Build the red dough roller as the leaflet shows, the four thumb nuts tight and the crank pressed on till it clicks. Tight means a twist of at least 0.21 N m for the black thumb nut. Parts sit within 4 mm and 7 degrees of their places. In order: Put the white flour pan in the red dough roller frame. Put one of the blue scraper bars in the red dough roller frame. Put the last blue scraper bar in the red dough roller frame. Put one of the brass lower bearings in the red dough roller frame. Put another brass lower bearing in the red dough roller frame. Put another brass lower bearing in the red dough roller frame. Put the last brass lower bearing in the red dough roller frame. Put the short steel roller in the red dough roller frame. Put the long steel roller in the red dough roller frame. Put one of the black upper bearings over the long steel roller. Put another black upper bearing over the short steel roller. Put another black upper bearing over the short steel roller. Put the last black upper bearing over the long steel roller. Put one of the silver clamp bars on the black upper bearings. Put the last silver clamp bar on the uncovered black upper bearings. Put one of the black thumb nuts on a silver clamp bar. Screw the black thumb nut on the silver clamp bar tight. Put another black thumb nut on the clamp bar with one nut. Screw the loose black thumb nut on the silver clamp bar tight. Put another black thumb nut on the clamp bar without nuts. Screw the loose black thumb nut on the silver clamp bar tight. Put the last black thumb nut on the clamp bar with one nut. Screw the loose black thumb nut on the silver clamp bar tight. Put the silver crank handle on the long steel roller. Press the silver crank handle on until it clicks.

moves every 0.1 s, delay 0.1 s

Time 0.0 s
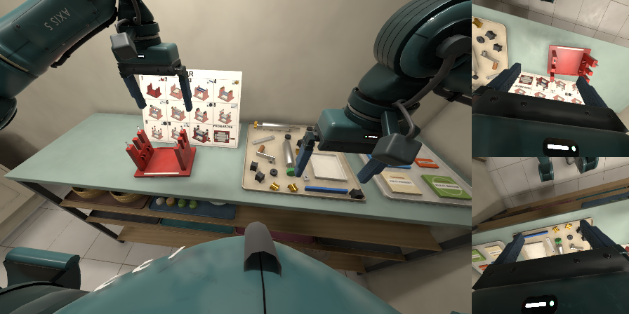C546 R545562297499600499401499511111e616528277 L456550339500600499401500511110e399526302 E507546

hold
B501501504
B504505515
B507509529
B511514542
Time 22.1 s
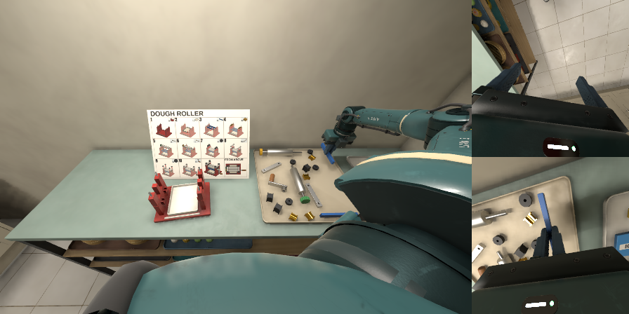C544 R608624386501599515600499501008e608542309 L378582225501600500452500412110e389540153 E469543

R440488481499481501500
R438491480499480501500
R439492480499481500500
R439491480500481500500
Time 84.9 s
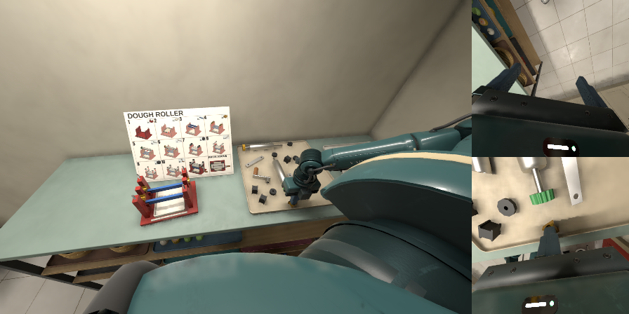C544 R557636328501600501599499513000e613541303 L378581225501600500452500412110e389540153 E469543

hold
R500502503
R499502508
R499502511
R499502510500500500500
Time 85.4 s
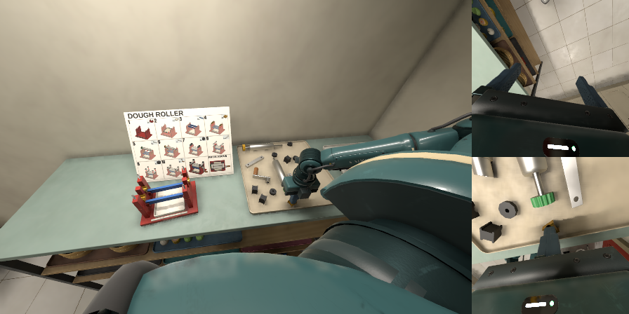C544 R557636329501600501599499513000e612541303 L378581225501600500452500412110e389540153 E469543

R499502507
hold
hold
R500489501
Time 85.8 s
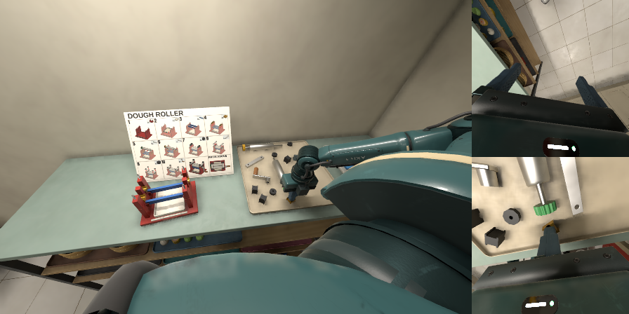C544 R556636332501600501599499513000e612542304 L378581225501600500452500412110e389540153 E469543

R501480502500502500500
R501483501500513500500
R500492501500524500535
R499497501500529500500
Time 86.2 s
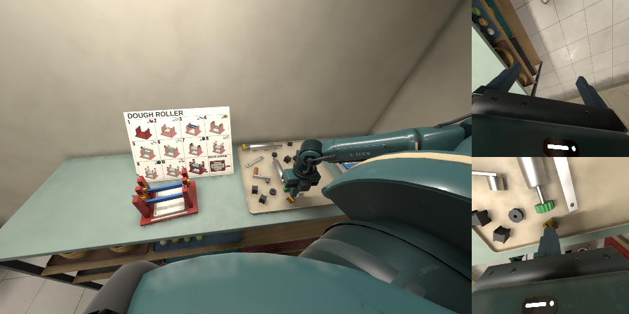C544 R556630332501600501600499505000e613540302 L378581225501600500452500412110e389540153 E469543

R500499501500530500500
R500499500501530500500
R499499500501531500500
R499500500500531501500
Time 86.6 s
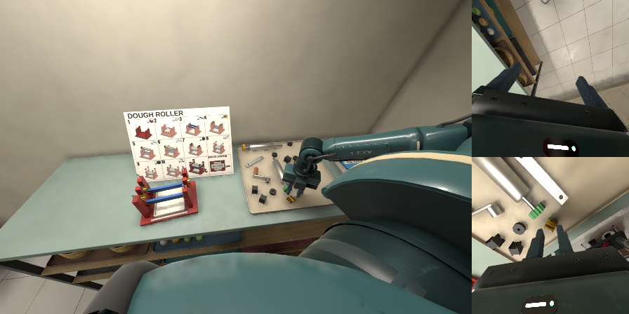C544 R556630332501600501594499466026e613539302 L378581225501600500452500412110e389540153 E469543

R500501500500530501500
R500501500500527500500
R500501500500523500500
R500501500500516500500
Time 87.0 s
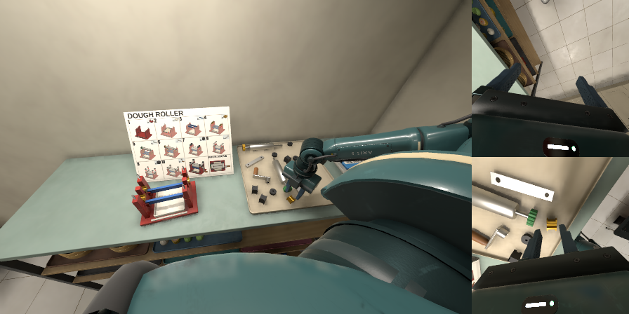C544 R555630332501600501569500428036e613539302 L378581225501600500452500412110e389540153 E469543

R500501500500510500500
R499501500500505500500
hold
hold
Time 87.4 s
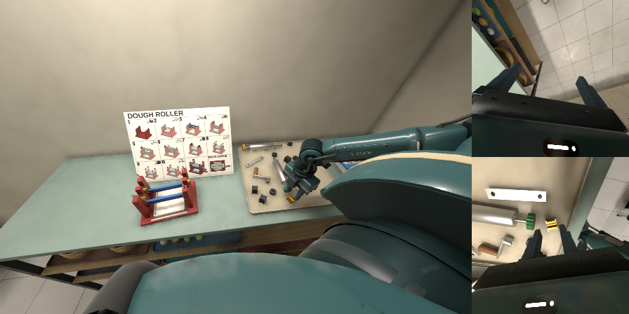C544 R554630332501600501551500414036e613539302 L378581225501600500452500412110e389540153 E469543

hold
R502510498499501500500
R503519497499502499500
R502522498
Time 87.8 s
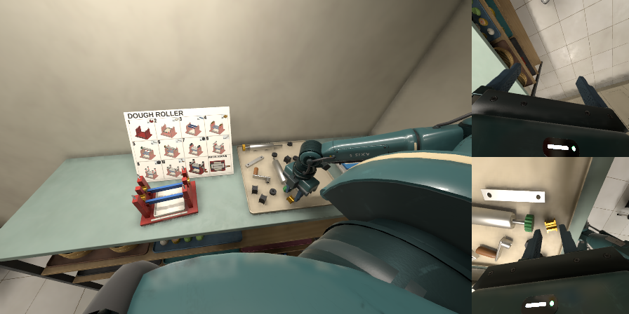C544 R554633331501600500550499413036e613540302 L378581225501600500452500412110e389540153 E469543

R500519499500501500500
R500512499
hold
hold
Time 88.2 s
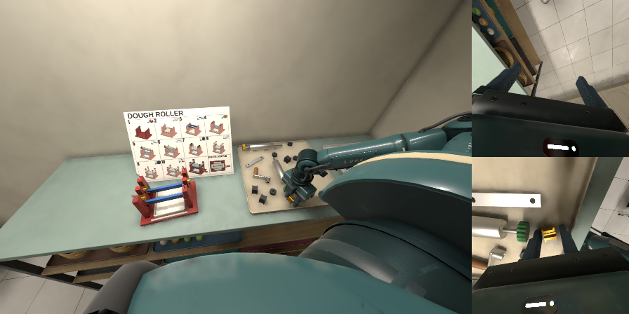C544 R555640331502600499549499413036e611542305 L378581225501600500452500412110e389540153 E469543

R500500500500500500465
hold
hold
hold
hold
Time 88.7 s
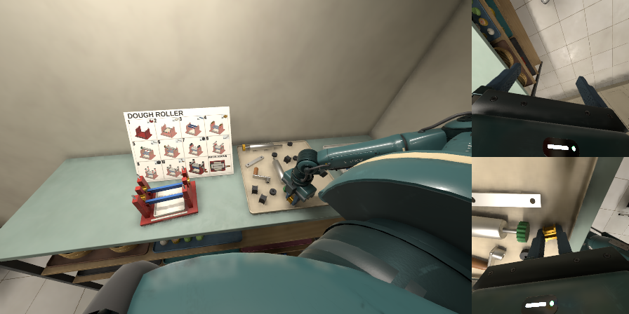C544 R555640331502600500549499413023e611542305 L378581225501600500452500412110e389540153 E469543

hold
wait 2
R499485501
R496470501500499500500
R483461500500494500500
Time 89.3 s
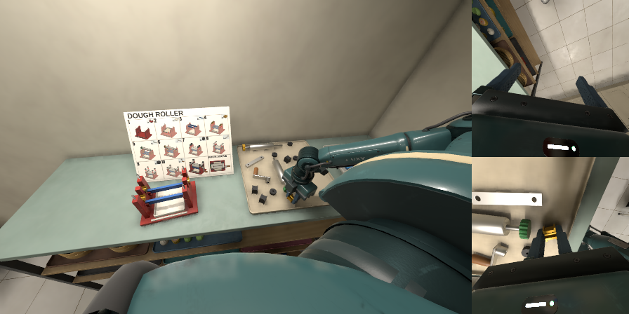C544 R554637331502600500549499413023e611542304 L378581225501600500452500412110e389540153 E469543

R467460499500488500500
R453467499500482500500
R444476498500478500500e470516537
R438481499500476500500e460516543
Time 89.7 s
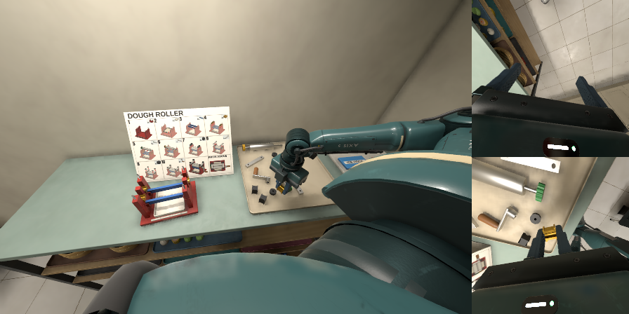C544 R539620330502600500566499425023e609542308 L378581225501600500452500412110e389540153 E469543

R436482499500476500500e451513544
R438483499500476500500
R438483500500476500500
R439483499500477500500
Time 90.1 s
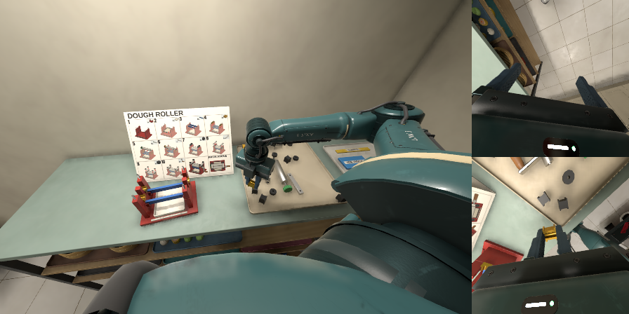C544 R512612330502600501589499454023e589548326 L378581225501600500452500412110e389540153 E469543

R439483498500477501500
R438482498500476501500
R437481498500476501500
R437482499501477501500e437491507
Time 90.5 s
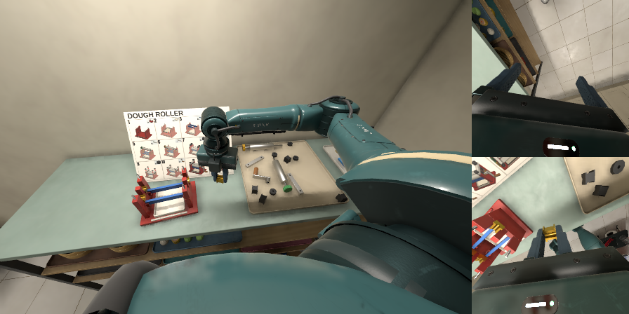C544 R489605330502600501599498484023e562550337 L378581225500600500452500412110e389540153 E469543

R439486500501477500500e439490502
R446498500500479501500
R456511500500483501500
R476519501500491501500
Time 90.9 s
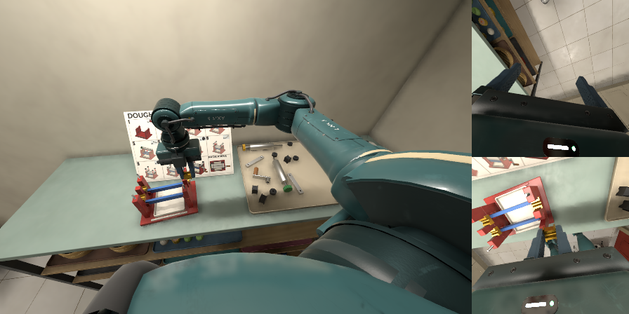C544 R461601330501600501598499522023e536547338 L378581225501600500452500412110e389540153 E469543

R493520501
R501513501
hold
hold
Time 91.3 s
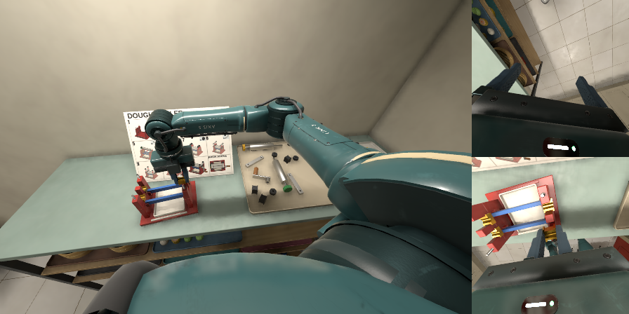C544 R457607330500600501596499527023e530550337 L378581225501600500452500412110e389540153 E469543

hold
hold
hold
R501501500
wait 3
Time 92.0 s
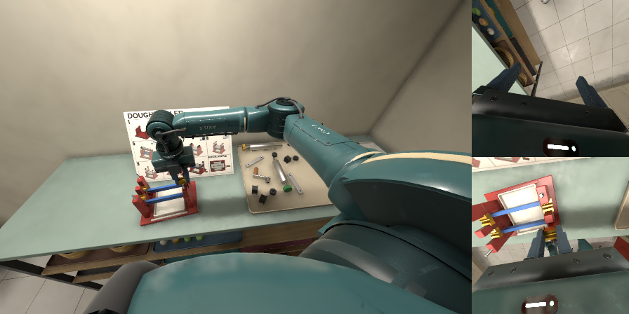C544 R457607330500600501596499526023e530550337 L378581225501600500452500412110e389540153 E469543

hold
R500501501
R501505501
R501510500
R500512500
R500515500
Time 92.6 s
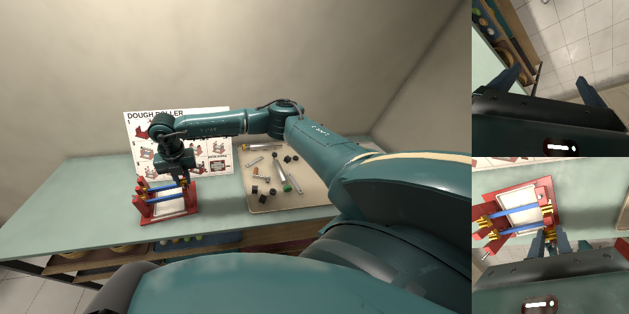C544 R457609330500600501596499526023e531551337 L378581225501600500452500412110e389540153 E469543

R500525500
R500529498
R500519498
R500512498
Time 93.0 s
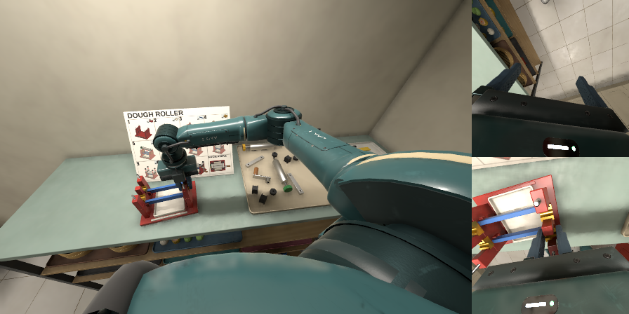C544 R457618331500600502596499526023e530555336 L378581225501600500452500412110e389540153 E469543

R500507498
hold
hold
R500500500500500500500
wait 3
R500500500500500500514
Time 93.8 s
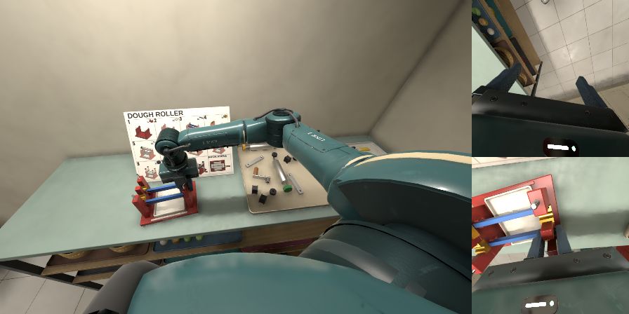C544 R457621331500600502596499526023e530557336 L378581225501600500452500412110e389540153 E469543

R500500500500500500509
hold
hold
R500495499
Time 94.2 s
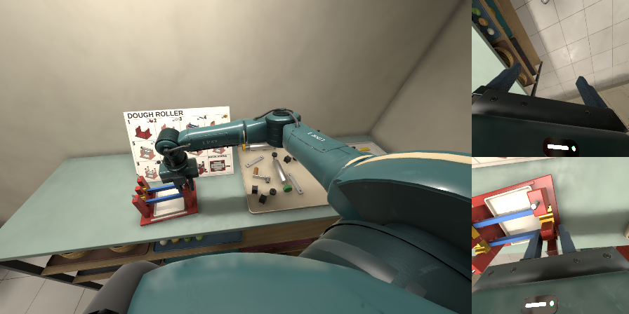C544 R457621331500600502596499526032e530557336 L378581225501600500452500412110e389540153 E469543

R500484497
R500469497
R501454500500499500500
R508453504500493500515
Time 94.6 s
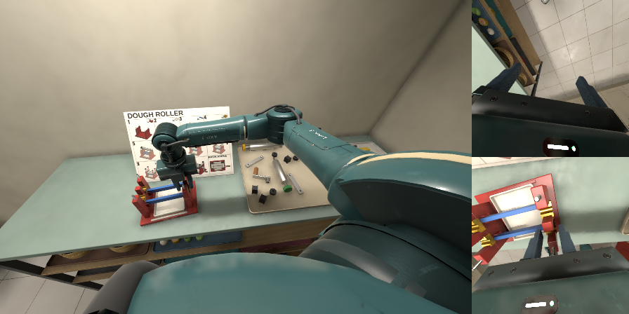C544 R457613330500600502596499526032e531553336 L378581225501600500452500412110e389540153 E469543

R521470510500480500500
R532490514499471499500
R535502515499468499500
R535507515500467500500
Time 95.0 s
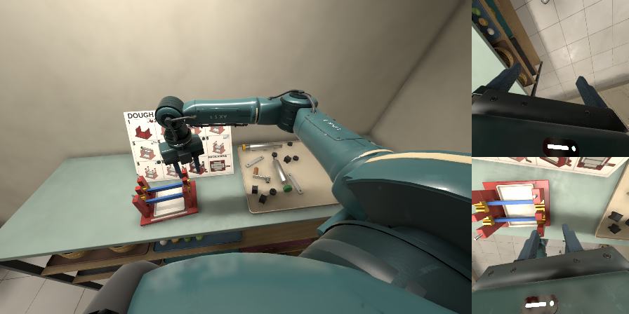C544 R464600334500600502589499545046e539547339 L378581225501600500452500412110e389540153 E469543

R536510514500467500500
R536511515500467499500
R535511515500467500500
R535510515500467500500
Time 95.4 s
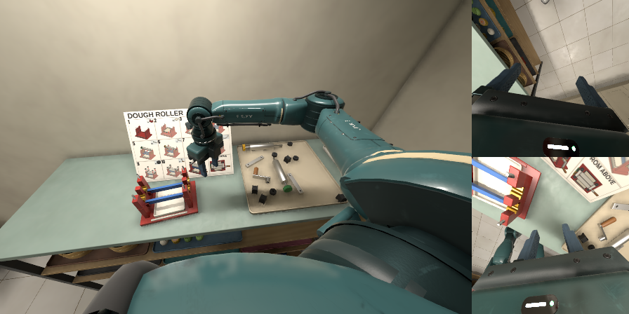C544 R480603341499600501557499582047e555547338 L378581225501600500452500412110e389540153 E469543

R536510515500467500500
R537509514500467499500
R536509515500467499500
R535509515500467500500
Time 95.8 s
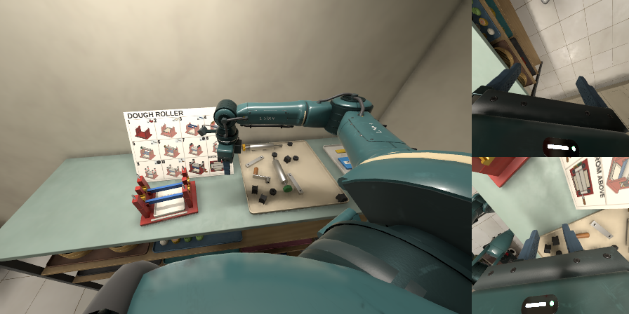C544 R497608349499600501504499600047e569548335 L378581225501600500452500412110e389540153 E469543

R535509515500467500500
R535509516500466500500
R535510516500467500500
R536511515500467500500
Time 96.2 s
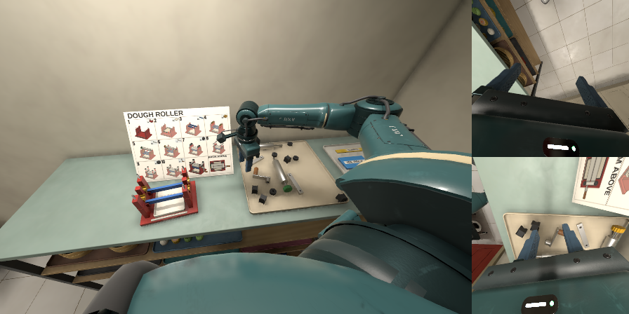C544 R510611356498600500461499592047e582547330 L378581225501600500452500412110e389540153 E469543

R536511514500467499500e519495489
R535511515500467499500
R534511515500467500500
R535511515500467500500
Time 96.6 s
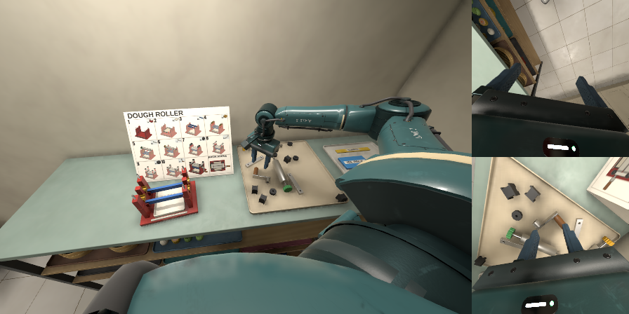C544 R526617363499600499418499557047e591546325 L378581225501600500452500412110e389540153 E469543

R537511516501466500500
R536512516501468500500
R532516515500471500500
R525518512500476500500
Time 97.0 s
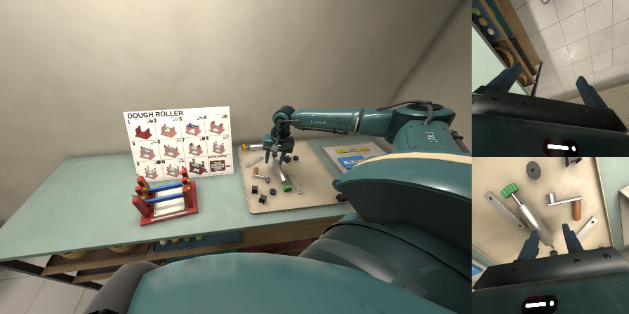C544 R541622370499600499401499511047e597546320 L378581225501600500452500412110e389540153 E469543

R516518506500484499500
R507514502500492499500
hold
R500501500
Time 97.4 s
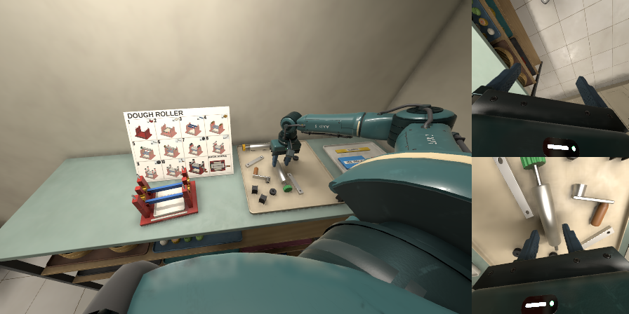C544 R548629372499600499401499486047e597547320 L378581225501600500452500412110e389540153 E469543

hold
hold
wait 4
R499508498
R499517497500500501500
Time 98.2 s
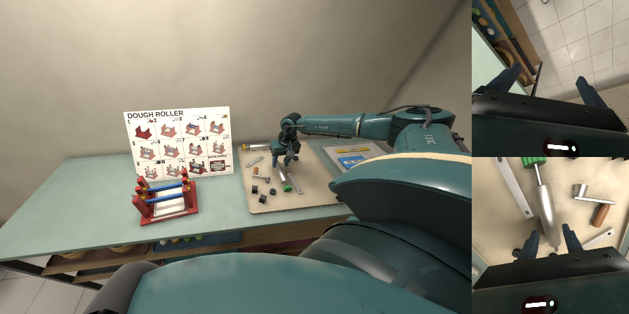C544 R548630373500600499401499485047e597547320 L378581225501600500452500412110e389540153 E469543

R500519498
R500516500
R500509500
hold
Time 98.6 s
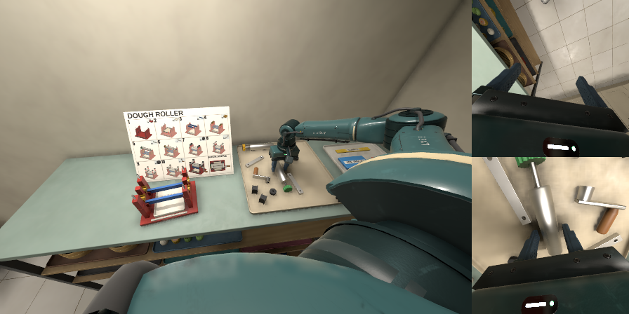C544 R548637372499600499401499485047e596549321 L378581225501600500452500412110e389540153 E469543

hold
R500500500500500500460
R500500500500500500460
R500500500500500500460
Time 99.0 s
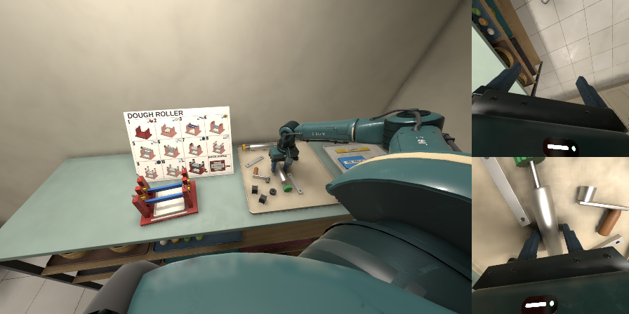C544 R548637372499600499401499485046e596550321 L378581225501600500452500412110e389540153 E469543

R500500500500500500464
hold
hold
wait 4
R500485500
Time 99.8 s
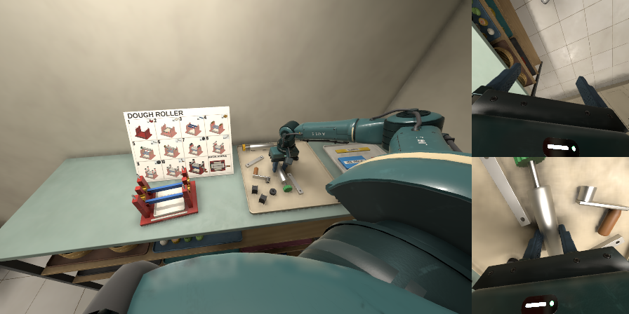C544 R548637372499600499401499485034e596550321 L378581225501600500452500412110e389540153 E469543

R498470499500501500500
R487458496500505500500
R473455491500510500500
R457462487500516500500e490491510
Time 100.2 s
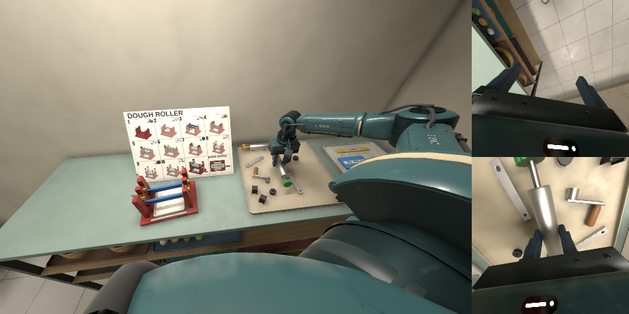C544 R544624370499600499400499490034e598547319 L378581225501600500452500412110e389540153 E469543

R447473483500520500500e478496518
R443478481500521500500
R442481480499521500500
R440481482500521500500
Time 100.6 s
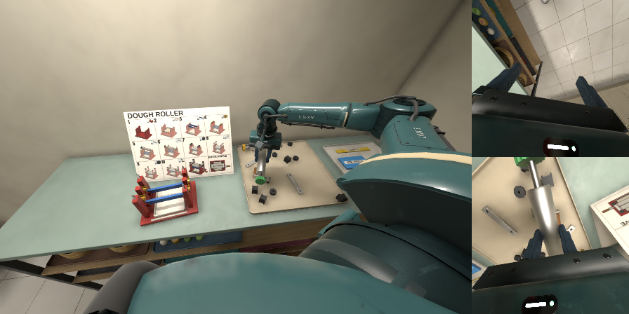C544 R522613363499600500402499520034e591545325 L378581225501600500452500412110e389540153 E469543

R439480483500522500500
R441479483500522501500
R445481482500522501500e455494516
R444481481500522501500
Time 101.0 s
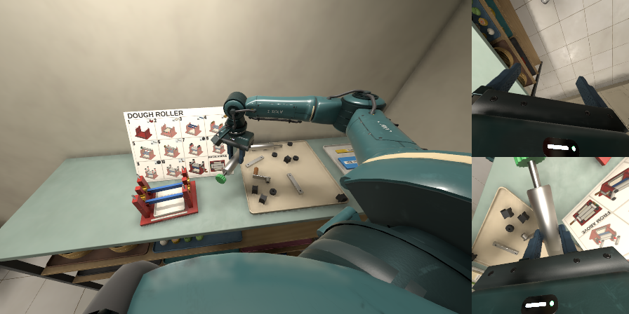C544 R497604356499600500414499551034e573546334 L378581225501600500452500412110e389540153 E469543

R441481480500522500500
R440481480500522500500
R441480481500522501500
R442481482500522501500
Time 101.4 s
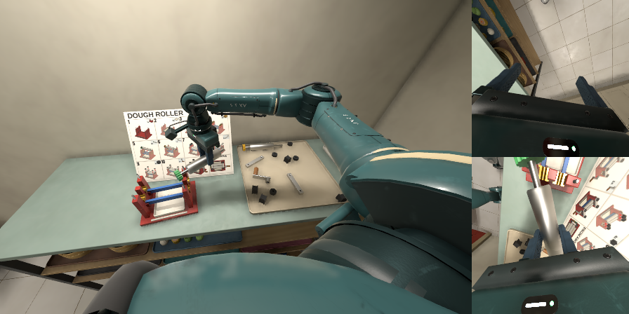C544 R472596347499600501435499576034e549543339 L378581225501600500452500412110e389540153 E469543

R442484482500522501500
R443494482500521501500
R445506483500520501500
R461525488500515501500
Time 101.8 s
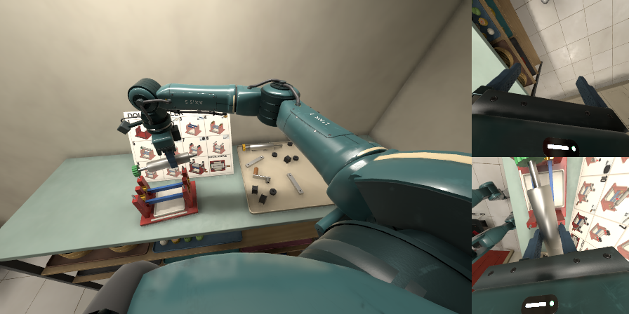C544 R447592339499600501464499593034e524541336 L378581225501600500452500412110e389540153 E469543

R479538495500508501500
R493536499
R499525501
R500512500
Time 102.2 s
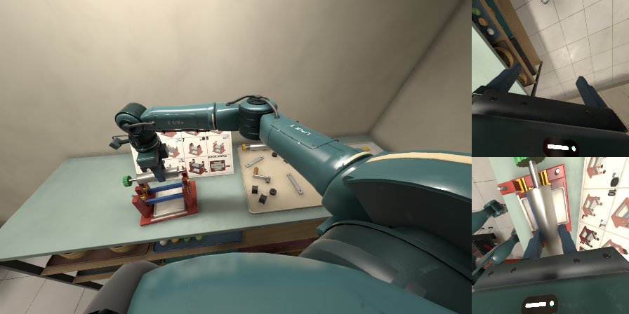C544 R439606337499600500474499597034e513547331 L378581225501600500452500412110e389540153 E469543

hold
hold
hold
R501500503
R501502505
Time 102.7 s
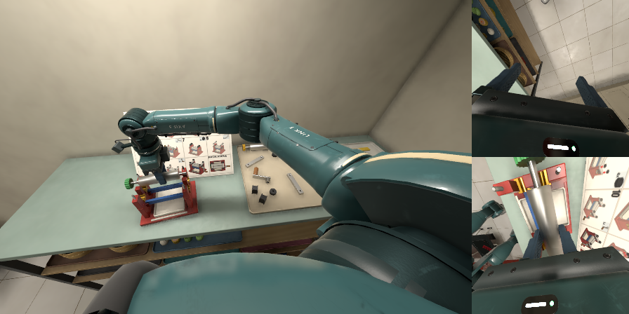C544 R439608337499600501474499596034e513548331 L378581225501600500452500412110e389540153 E469543

R501507504500500499500
R500512501
R499515500
R500515501
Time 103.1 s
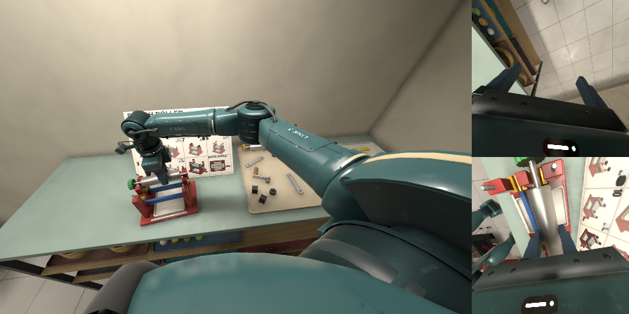C544 R439610338500600501474499596034e512550330 L378581225501600500452500412110e389540153 E469543

R501513500500500501500
R500511499
R500508500
R500506500
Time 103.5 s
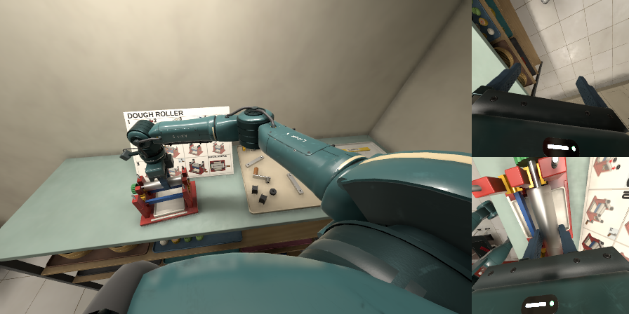C544 R439618338499600501474499596034e512553330 L378581225501600500452500412110e389540153 E469543

R500503500
hold
hold
R500499500
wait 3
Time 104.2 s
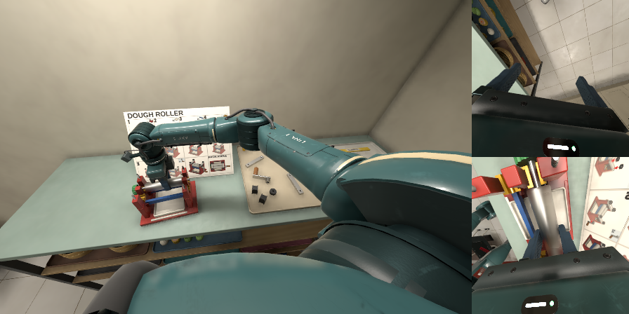C544 R439619338499600501474499596034e512554330 L378581225501600500452500412110e389540153 E469543

R500500500500500500514
R500500500500500500509
hold
hold
R500495500
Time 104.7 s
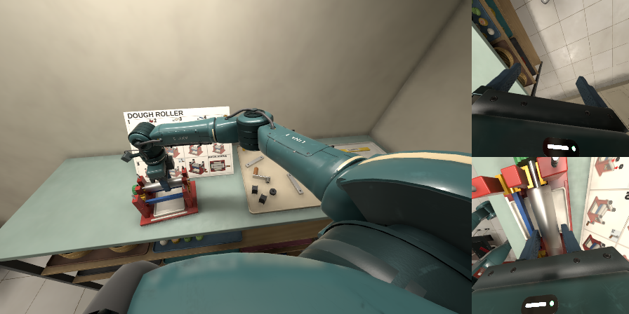C544 R439619338499600501474499596043e512554330 L378581225501600500452500412110e389540153 E469543

R500483500
R501468502
R503453504
R513452509501501500504
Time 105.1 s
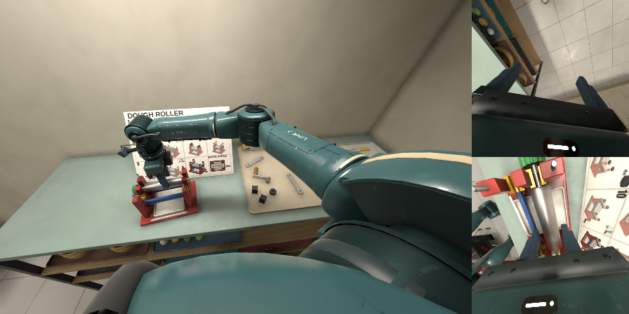C544 R439614338499600501474499596043e513550331 L378581225501600500452500412110e389540153 E469543

R531467520503501500500
R546485529504502500500
R551495534504502501500
R551498534503502501500
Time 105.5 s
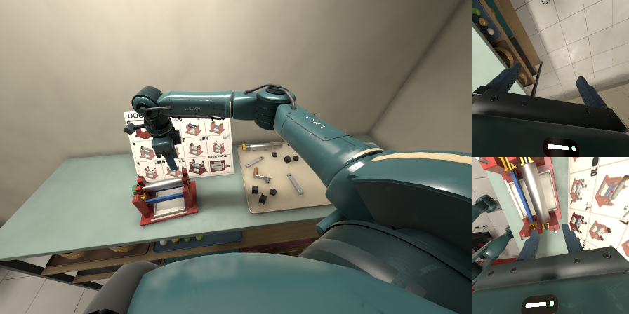C544 R451597347499600505475495597047e525542336 L378581225501600500452500412110e389540153 E469543

R551499534503502501500
R552499535504503501500
R552501535504503500500
R552502535504502500500
